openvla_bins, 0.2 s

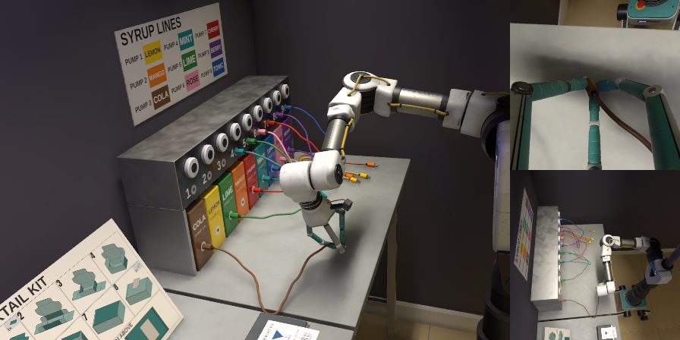R 227 206 1330, 43 64 64, -59 74 -33, 13, tips 0 -18 198, 8 4 198, -10 4 198. Base. Camera 1681, -10 -91 -41

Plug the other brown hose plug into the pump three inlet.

127 124 127 125 123 124 13 128 131 127 124 126 126 132 126 126 128 128 128
